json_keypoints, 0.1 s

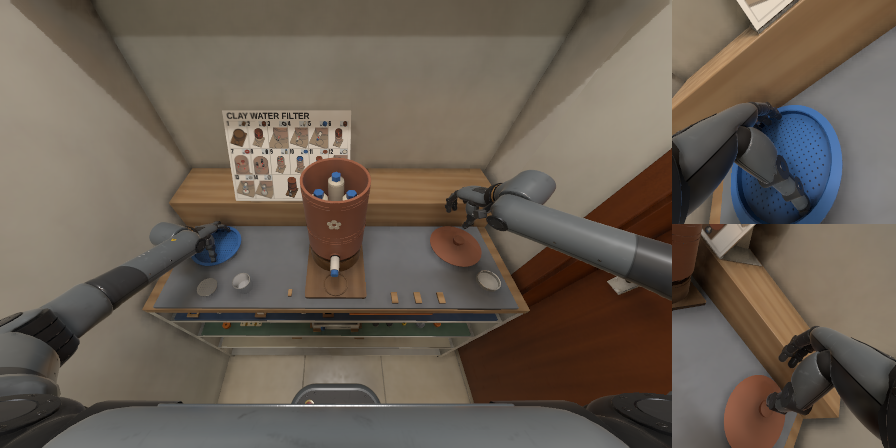R 585 -375 217, 5 -10 -99, 96 27 2, 52, tips 17 12 124, 27 81 125, 6 81 124, -13 41 66. L 608 440 23, -2 -7 -100, -100 0 2, 96, tips 16 17 120, 30 -118 115, 6 -122 114, -19 -118 113. Base. Head 0 50. Camera 126 -1 725, 64 0 -77, 0 -100 0
{"right": {"points": [579.3, -363.5, 336.3, 550.3, -384.9, 216.3, 619.6, -365.6, 217.7], "thumb": [16.7, 12.5, 123.7], "index": [26.6, 80.5, 124.6], "middle": [5.6, 81.4, 124.2], "ring": [-13.2, 40.7, 66.3]}, "left": {"points": [610.3, 448.8, 142.6, 549.7, 440.1, 24.2, 665.7, 440.1, 21.6], "thumb": [16.4, 16.6, 119.7], "index": [30.4, -117.7, 115.0], "middle": [5.6, -122.0, 114.2], "ring": [-19.2, -118.0, 112.5]}, "base": [0.0, 0.0, 0.000], "head": [0.000, 0.873]}

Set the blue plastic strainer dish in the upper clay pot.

{"right": {"points": [580.3, -363.0, 336.1, 550.9, -384.4, 216.1, 620.7, -365.0, 217.5], "thumb": [16.8, 12.6, 123.7], "index": [27.1, 80.7, 124.6], "middle": [5.6, 81.5, 124.2], "ring": [-13.4, 40.7, 66.0]}, "left": {"points": [611.9, 449.1, 142.4, 549.6, 440.0, 24.9, 665.5, 440.1, 20.7], "thumb": [18.4, 45.6, 99.7], "index": [31.4, -129.7, 108.0], "middle": [5.6, -126.3, 112.6], "ring": [-20.2, -131.0, 105.5]}, "head": [0.003, 0.872]}
